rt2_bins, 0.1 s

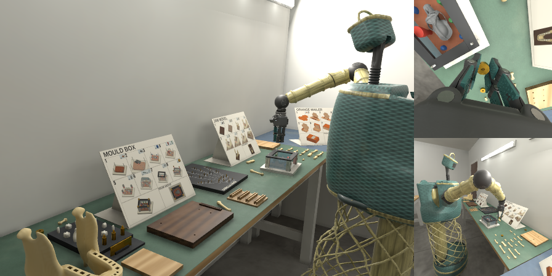R 648 -337 1003, 0 0 -100, 86 -51 0, 20. Base. Camera -396 1608 1487, 62 -75 -22, -76 -65 4

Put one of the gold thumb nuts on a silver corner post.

0 126 134 128 128 129 151 255 128 128 128
